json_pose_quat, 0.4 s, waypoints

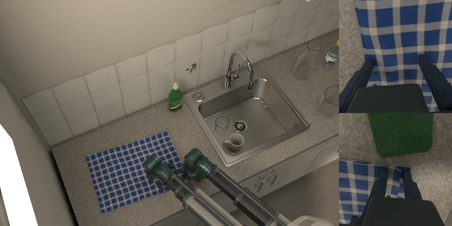R 311 467 927, -9 10 -99, -75 -66 0, 24. L 253 591 925, 4 -7 -100, 76 65 -2, 74. Camera -387 295 2710, 50 18 -85, 33 -95 -1
{"right": {"position": [0.311, 0.467, 0.927], "rotation": [0.028, -0.908, 0.414, 0.063], "gripper": 0.024}, "left": {"position": [0.253, 0.591, 0.925], "rotation": [0.032, 0.416, 0.908, -0.024], "gripper": 0.074}}

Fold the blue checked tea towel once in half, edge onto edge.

{"right": {"position": [0.314, 0.470, 0.926], "rotation": [0.027, -0.908, 0.414, 0.062], "gripper": 0.005}, "left": {"position": [0.254, 0.591, 0.925], "rotation": [0.030, 0.415, 0.909, -0.023]}}
